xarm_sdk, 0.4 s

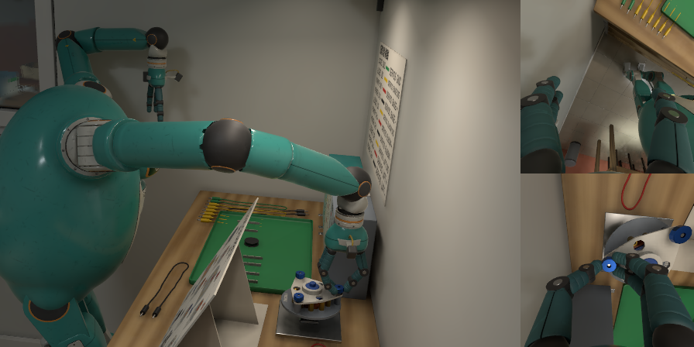R 510 -459 100, 0 0 -100, -95 30 0, 12, tips 0 -15 145, 12 15 146, -12 14 147. L 253 376 298, 0 0 -100, 0 -100 0, 126, tips 0 75 145, 12 -74 147, -12 -74 147. Base. Camera -51 -1385 691, 34 89 -31, 94 -34 7
right.set_servo_cartesian([509.6, -459.2, 100.0, 179.9, 0.2, -107.4])
right.set_gripper_position(82)
right.move_thumb(0.0, -14.7, 145.1)
right.move_index(11.5, 14.7, 146.3)
right.move_middle(-11.5, 14.4, 146.5)
left.set_servo_cartesian([253.0, 375.5, 298.0, -179.8, -0.1, 0.0])
left.set_gripper_position(850)
left.move_thumb(0.0, 75.1, 145.4)
left.move_index(11.5, -74.0, 146.6)
left.move_middle(-11.5, -74.0, 146.6)
base.move(0.0, 0.0, 0.0)

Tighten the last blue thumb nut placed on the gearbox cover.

right.set_servo_cartesian([508.9, -460.9, 100.8, 179.9, 0.2, -155.9])
right.set_gripper_position(0)
right.move_thumb(0.0, -5.3, 141.1)
right.move_index(11.5, 5.8, 143.4)
right.move_middle(-11.5, 5.8, 143.5)
left.set_servo_cartesian([252.9, 375.6, 298.0, -179.9, -0.1, 0.0])
base.move(-0.1, -0.2, 0.0)
